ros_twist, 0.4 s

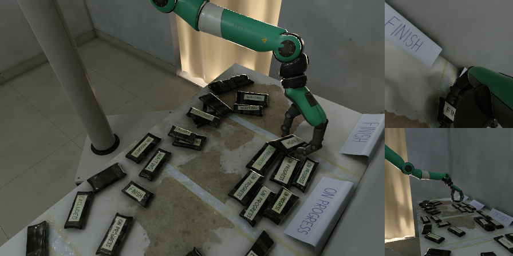R 658 -483 41, -22 -7 -97, 55 -83 -6, 45, tips 21 25 153, 29 92 155, 5 90 154. Camera 363 -977 654, 0 69 -73, 100 -6 -6

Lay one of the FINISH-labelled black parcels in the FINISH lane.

twist: {linear: {x: 0.004, y: 0.000, z: 0.046}, angular: {x: 0.00, y: 0.00, z: 0.00}}
gripper: {position: 0.030}
thumb: {thumb_x: 0.000, thumb_y: 0.000, thumb_z: 0.000}
index: {index_x: 0.000, index_y: 0.000, index_z: 0.000}
middle: {middle_x: 0.000, middle_y: 0.000, middle_z: 0.000}
